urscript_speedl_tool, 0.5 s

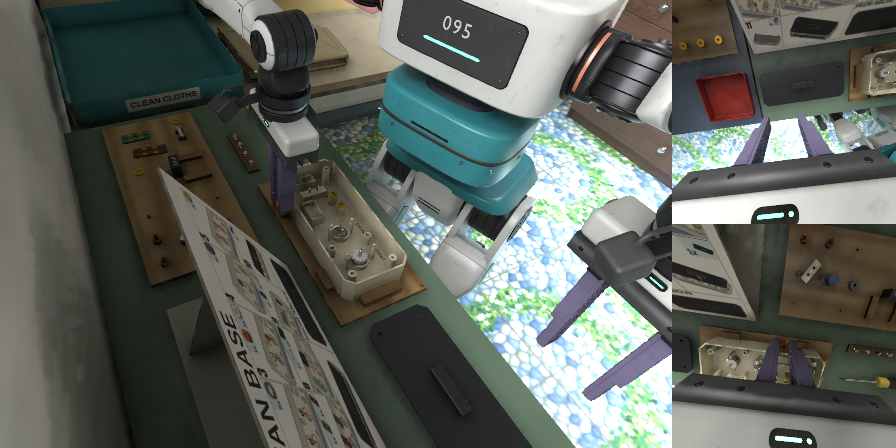R -41 502 502, -1 100 0, -47 0 88, 17. L 273 394 194, 0 100 0, -47 0 88, 50. Base. Camera 583, 7 74 67, 100 -9 0

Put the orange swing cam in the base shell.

speedl(in_tool([-0.143, -0.086, 0.005, 0.00, 0.00, 0.00]), a=5) # right
rq_move(254) # right
speedl(in_tool([0.000, 0.000, 0.000, 0.00, 0.00, 0.00]), a=5) # left
rq_move(156) # left
set_base([0.000, 0.000, 0.000])
